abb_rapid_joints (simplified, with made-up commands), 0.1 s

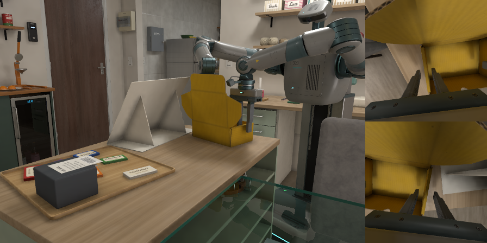R joints 107 32 -117 96 102 -71 54, 638 -183 63, 1 -1 -100, 10 -99 1, 49. L joints 106 16 -113 92 105 -71 75, 621 40 66, 0 0 -100, 8 -100 0, 37. Torso joints 580. Base. Camera 1507 824 345, -57 -79 -21, -81 59 0
T_ROB_R: MoveAbsJ [107.4,31.7,-116.8,96.5,102.3,-71.5,53.5], v10, fine, tool0;
T_ROB_R: g_MoveTo 49.2;
T_ROB_L: MoveAbsJ [105.8,16.4,-113.3,92.2,105.1,-71.5,75.1], v10, fine, tool0;
T_ROB_L: g_MoveTo 37.1;
Set_torso [579.7];
Set_base [0.0,0.0,0.0];

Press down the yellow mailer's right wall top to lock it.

T_ROB_R: MoveAbsJ [110.0,35.4,-118.5,106.2,87.0,-64.2,40.7], v400, fine, tool0;
T_ROB_R: g_MoveTo 81.3;
T_ROB_L: MoveAbsJ [105.9,16.5,-113.2,92.5,104.9,-71.3,75.3], v20, fine, tool0;
T_ROB_L: g_MoveTo 2.8;
Set_base [0.0,-0.1,0.0];
